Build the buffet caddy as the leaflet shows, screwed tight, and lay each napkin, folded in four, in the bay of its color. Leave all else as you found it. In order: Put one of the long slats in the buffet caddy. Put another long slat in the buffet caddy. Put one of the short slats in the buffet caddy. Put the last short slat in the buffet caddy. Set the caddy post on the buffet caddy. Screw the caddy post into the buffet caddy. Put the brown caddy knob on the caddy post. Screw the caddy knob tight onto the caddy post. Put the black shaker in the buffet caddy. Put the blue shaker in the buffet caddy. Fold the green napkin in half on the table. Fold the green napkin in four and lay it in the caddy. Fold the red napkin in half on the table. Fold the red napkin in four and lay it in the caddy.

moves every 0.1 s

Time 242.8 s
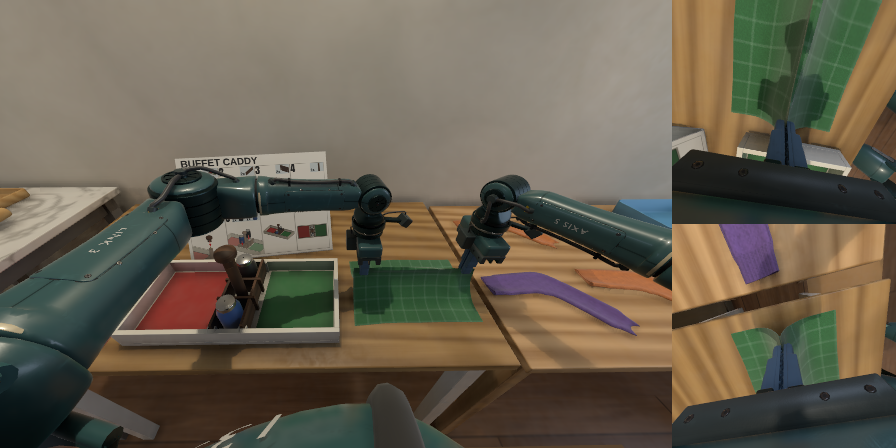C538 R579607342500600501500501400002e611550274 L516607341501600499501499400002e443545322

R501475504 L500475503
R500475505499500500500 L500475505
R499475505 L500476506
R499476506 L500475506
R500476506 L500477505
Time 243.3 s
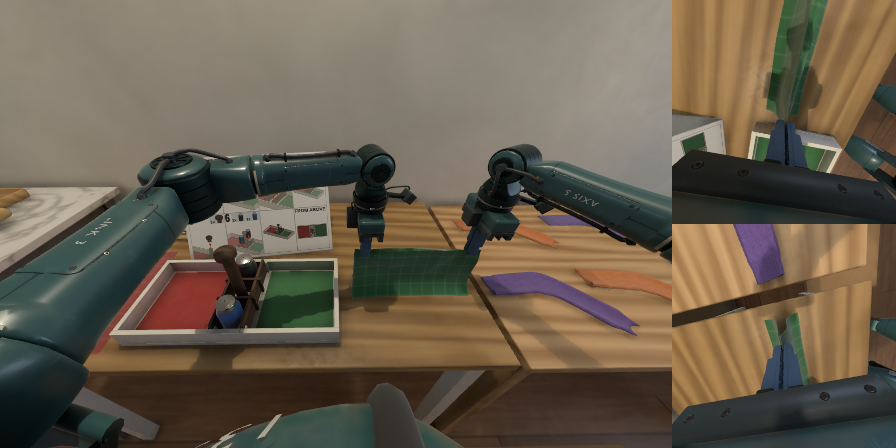C538 R579593345500600500500500400002e609544276 L516594344501600499501499400002e443539322

R500482504 L500482504e501488499
R500489503e498491502 L500489503e500493499
R500495501 Le501496500
hold
hold
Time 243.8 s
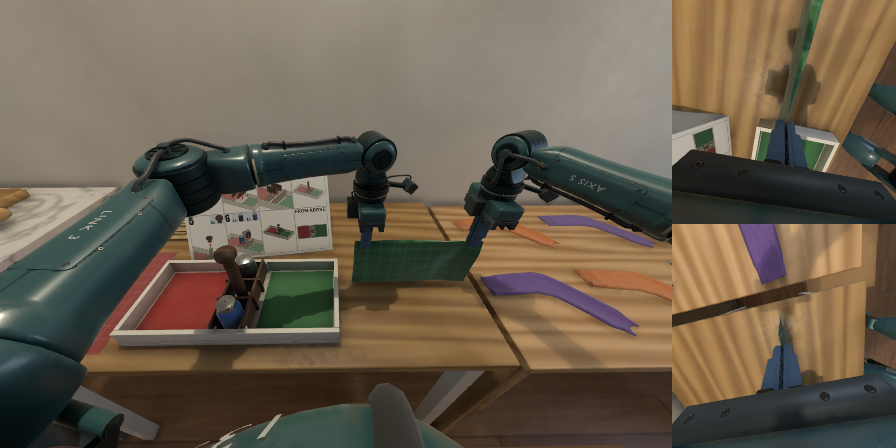C538 R579589346500600500500500400002e608540277 L516590345501600499501499400002e444536322

hold
hold
hold
hold
hold
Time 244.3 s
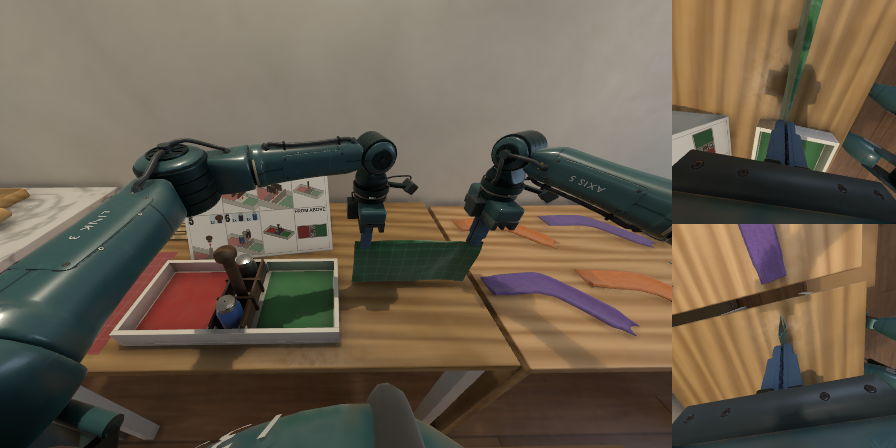C538 R579589346500600500500500400002e608540277 L516590345501600499501499400002e444536322

hold
hold
hold
hold
R500502498502500500500 L500501497502500500500
R500504495503500500500 L500503494504500500500
